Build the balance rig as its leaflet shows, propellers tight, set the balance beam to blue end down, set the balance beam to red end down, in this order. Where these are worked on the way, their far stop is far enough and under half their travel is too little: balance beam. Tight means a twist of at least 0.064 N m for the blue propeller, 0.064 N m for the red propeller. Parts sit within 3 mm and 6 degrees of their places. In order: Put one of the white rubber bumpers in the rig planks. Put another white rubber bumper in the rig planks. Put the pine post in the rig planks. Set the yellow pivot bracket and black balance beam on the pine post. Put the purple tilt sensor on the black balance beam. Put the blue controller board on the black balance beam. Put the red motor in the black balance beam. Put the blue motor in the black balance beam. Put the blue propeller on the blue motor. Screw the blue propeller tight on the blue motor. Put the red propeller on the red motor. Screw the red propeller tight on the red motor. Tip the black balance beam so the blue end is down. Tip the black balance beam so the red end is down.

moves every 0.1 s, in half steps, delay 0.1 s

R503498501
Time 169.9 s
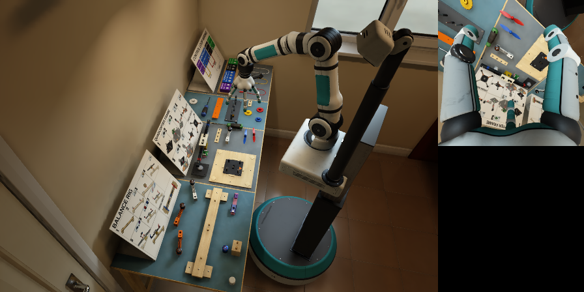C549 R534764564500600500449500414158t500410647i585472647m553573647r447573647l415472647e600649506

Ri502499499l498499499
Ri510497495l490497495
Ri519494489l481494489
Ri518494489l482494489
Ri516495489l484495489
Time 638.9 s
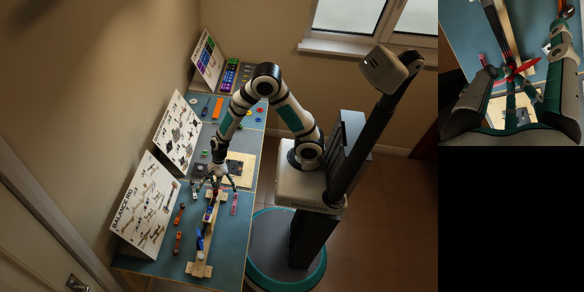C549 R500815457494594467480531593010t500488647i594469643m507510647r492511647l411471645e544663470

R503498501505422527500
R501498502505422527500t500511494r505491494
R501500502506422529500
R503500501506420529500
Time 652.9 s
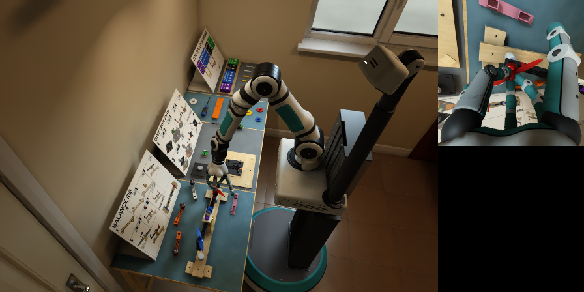C549 R500816457493594467428473437009t500488647i590471645m507511647r492510646l411471645e544663470

hold
hold
R504502498500486504500
R504502498501472511500
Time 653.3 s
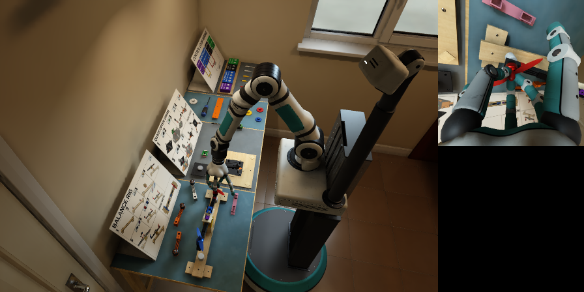C549 R500816457493594468431472433009t500488647i590471645m508511647r493510646l411471645e544663469

R504502498503456514500
R504502498505444518500
R504502498505440522500
R504502498503438523500
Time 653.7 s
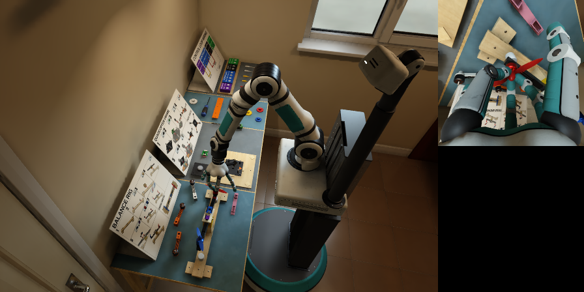C549 R500816457494594467462467413009t500488647i590471645m508511647r493510646l411471645e544663469

R504502498504438521500
R504502498504440521500
R504502498503446519500
R504502498504456516500
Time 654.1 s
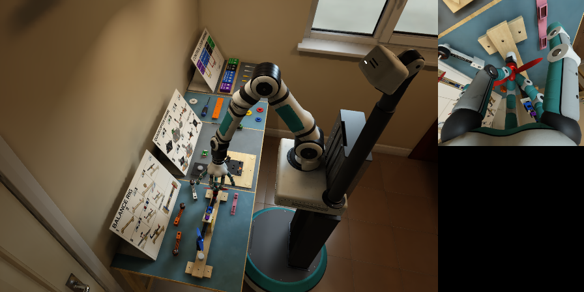C549 R500816457493594467510468406009t500488647i590471645m508511647r493510646l411471645e544663470

R504502498504466512500t500514492m494488493r507493495
R504502500502476508500
R503504501500488504500
hold
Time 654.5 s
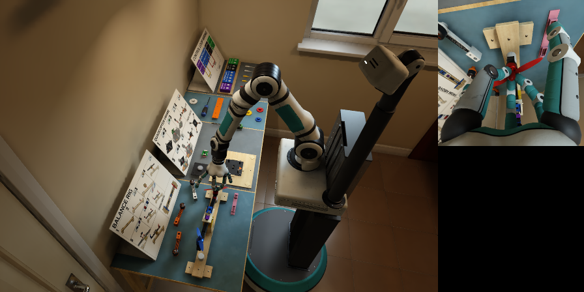C549 R500816457493594467533471410009t500488647i590471645m508511647r493510646l411471645e544663470

hold
R503502501
R503500501
R504500503
R504498503
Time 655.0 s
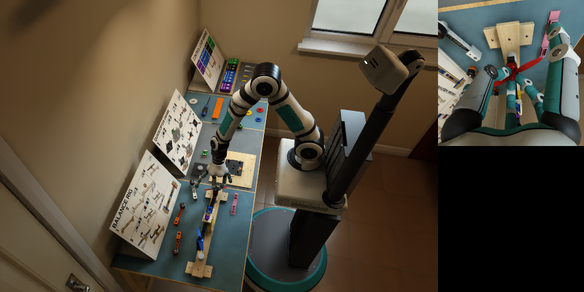C549 R500816457493594467533471410009t500488647i590471645m508511647r493510646l411471645e544663470

hold
Rt500511493m495489494r506494495
Rt500509495m496491495r504495497
hold
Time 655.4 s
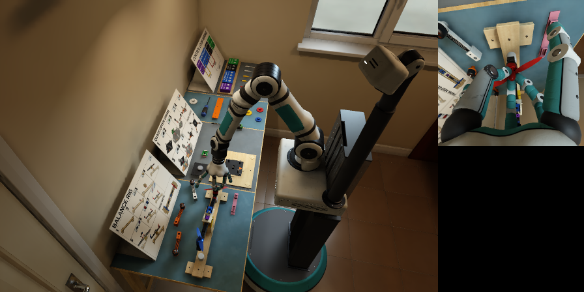C549 R500815457493594467533471410010t500488647i590471645m508511647r493511646l411471645e544663470

Rt500507496m497493496r503496497
Rt500503499m499498499r501499499
Rt500500499m501500500r500500499
Rt500499500r500501500
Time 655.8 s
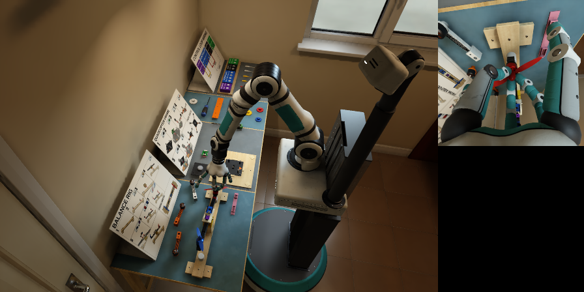C549 R500815457493594467533471410011t500487647i590471645m509512647r492511646l411471645e544663470

Rm501500500
Rt500499500m501501500r500501500
Rt500497500i502499499m502503500r498503500l498499499
Rt500492499i509497495m504505499r496506500l491497496
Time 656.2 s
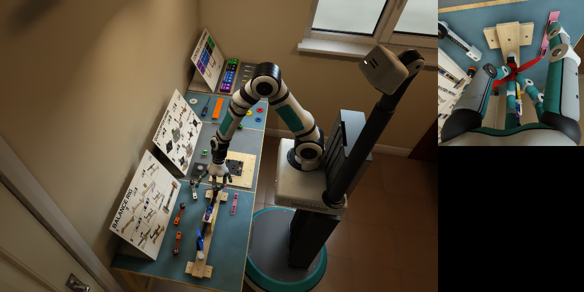C549 R500815457493594467533471410014t500486647i590471645m510513648r491512647l411471645e544663470

Rt500490499i513496492m505507499r494509500l485495491
Rt500491500i516495489m505507499r494508500
Ri512496491m503505500r496504500l488496491
Ri511496492l491497494
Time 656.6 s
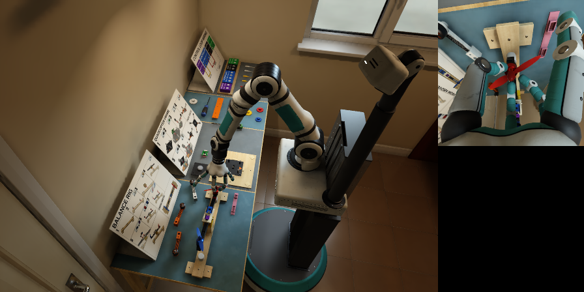C549 R500816457493594467533471410033t500476646i603467637m515519646r486520646l398467637e544663470

Ri507497494l494498495
Rl495498496
Ri502499498
Rl496499496
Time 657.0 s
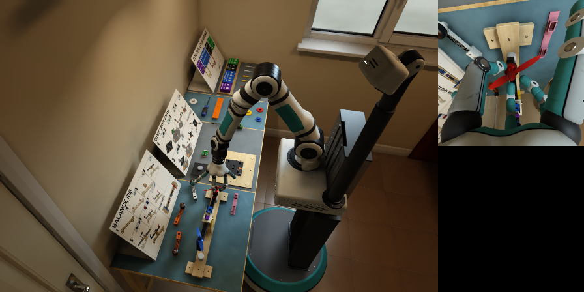C549 R500816457493594467533471410036t500474647i612463630m515521646r485521646l390465632e544663470

Ri501500499l498499498
R504494503l498499498
R505492504
R503490505
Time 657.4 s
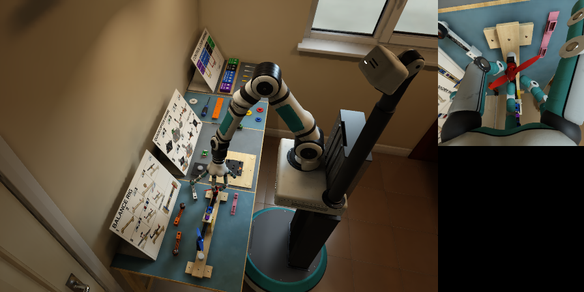C549 R500815457493594467534471410036t500474647i612463629m515521646r485521646l388464630e544663470

R502488504
R501488502
R503490501
R504492503
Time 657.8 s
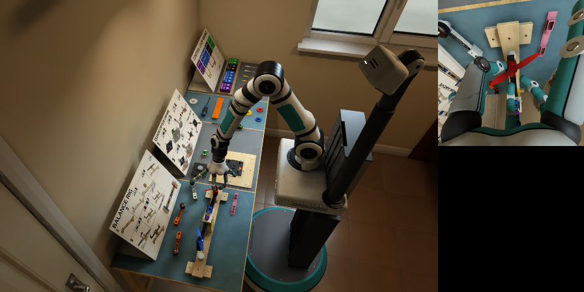C549 R500813458493594467534471410036t500474647i613463629m515521646r485521646l387463629e546662470

hold
hold
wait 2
R503498501499516494500t500501500m500499500l501500500
R503498501498536487500t500505498i498501502m498497499r502498499l502501502
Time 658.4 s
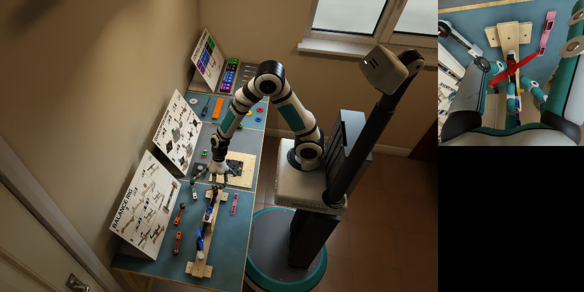C549 R500812458493594467533471410036t500474647i613463629m515521646r485521646l387463629e547661470

R503498501497558481500t500501500i501500500m499499500r501500500l500501500
R503498501494574476500t500502499i500500501m499499499r501499499
R503498501493580472500t500498501i501500499m500501501r500500501l499500499
R501498502494580471500
